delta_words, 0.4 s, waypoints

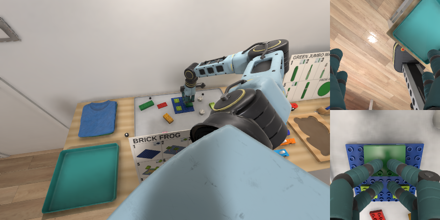R 140 627 517, 1 100 0, 18 0 -98, 5, tips 19 -10 131, 19 10 131, -19 10 131, -19 -10 131. L -528 306 -56, 0 100 0, 67 0 74, 112, tips 19 66 131, 19 -66 131, -19 -66 131, -19 66 131. Base. Head -48 55. Camera 677, 0 82 57, 100 0 0

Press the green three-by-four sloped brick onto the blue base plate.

R right 2 down 16 tipleft 1 open 1t500500500i500501500m500501500r500499500 L down 1 tipaway 0 B500500500
